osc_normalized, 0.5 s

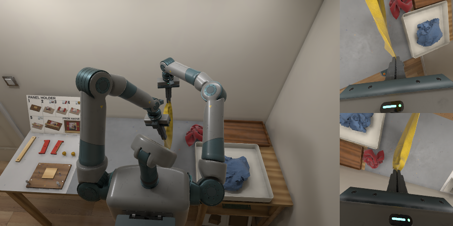R 698 -40 420, -1 -3 -100, -14 99 -2, 2. L 436 -29 376, 1 -25 -97, -19 -95 24, 2. Base. Camera -355 -85 1349, 71 2 -70, 5 -100 2

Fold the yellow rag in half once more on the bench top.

[0.036, -0.045, -0.083, 0.028, -0.016, -0.159, 1.00, -0.107, -0.092, 0.125, 0.170, 0.037, 0.220, 1.00, 0.000, 0.000, 0.000]
